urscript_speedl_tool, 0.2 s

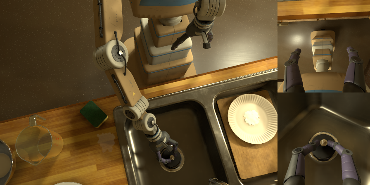R 142 982 -16, 50 67 -54, -74 0 -68, 16, tips 0 -17 145, 0 16 146. L 210 786 413, 0 100 0, -97 0 -24, 126, tips 0 75 146, 0 -74 147. Camera 1807, 0 96 26, 100 0 0

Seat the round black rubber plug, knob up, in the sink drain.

speedl(in_tool([-0.017, 0.001, 0.025, 0.00, 0.00, 0.00]), a=5) # right
rq_move(252) # right
set_thumb([0.000, -0.010, 0.007]) # right
set_index([0.000, 0.018, 0.006]) # right
speedl(in_tool([0.000, 0.000, 0.000, 0.00, 0.00, 0.00]), a=5) # left
rq_move(0) # left
set_thumb([0.000, 0.000, 0.000]) # left
set_index([0.000, 0.000, 0.000]) # left
